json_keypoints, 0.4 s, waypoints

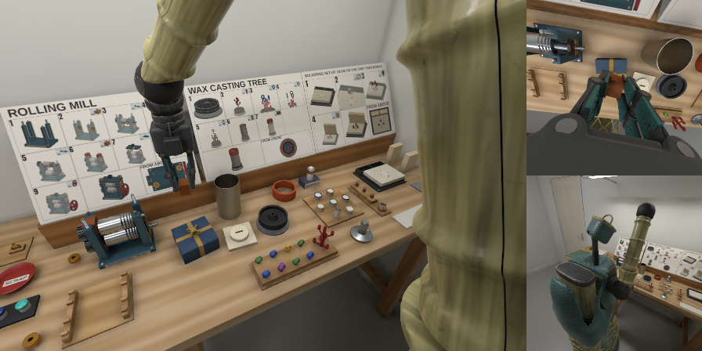R 655 -74 211, 0 0 -100, -16 -99 0, 26. Base. Head -26 35. Camera 130 -38 568, 73 -35 -58, -44 -90 0
{"arm": {"points": [654.8, -73.6, 331.2, 658.3, -51.1, 211.2, 650.9, -96.3, 211.3]}, "base": [0.0, 0.0, 0.000], "head": [-0.451, 0.618]}

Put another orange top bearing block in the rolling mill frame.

{"arm": {"points": [654.7, -74.7, 331.8, 657.5, -57.4, 211.8, 651.8, -91.8, 211.8]}, "base": [0.0, 0.0, 0.137], "head": [-0.449, 0.618]}
